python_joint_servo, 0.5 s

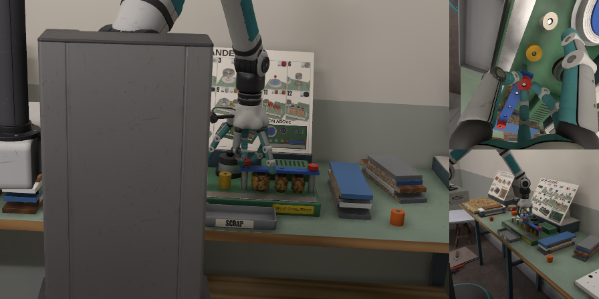R joints 35 40 107 0 32 3, 480 -293 83, 0 0 -100, 78 -62 0, 22, tips 0 -19 145, 92 -30 144, 12 16 146, -11 16 146, -93 -30 143. Torso joints 830. Base. Camera -1178 -19 646, 94 -12 -31, -11 -99 5
arm.servo_j([0.611, 0.705, 1.868, 0.003, 0.564, 0.055])
arm.gripper.move(0.022)
arm.move_thumb(0.000, -0.019, 0.145)
arm.move_index(0.092, -0.030, 0.144)
arm.move_middle(0.012, 0.016, 0.146)
arm.move_ring(-0.011, 0.016, 0.146)
arm.move_little(-0.093, -0.030, 0.143)
torso.move(0.830)
base.move(0.000, 0.000, 0.000)

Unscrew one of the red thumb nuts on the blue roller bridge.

arm.servo_j([0.610, 0.703, 1.866, -0.005, 0.570, -0.978])
arm.gripper.move(0.008)
arm.move_thumb(0.000, -0.004, 0.138)
arm.move_index(0.089, -0.029, 0.145)
arm.move_middle(0.003, 0.005, 0.139)
arm.move_ring(-0.003, 0.005, 0.139)
arm.move_little(-0.091, -0.030, 0.145)
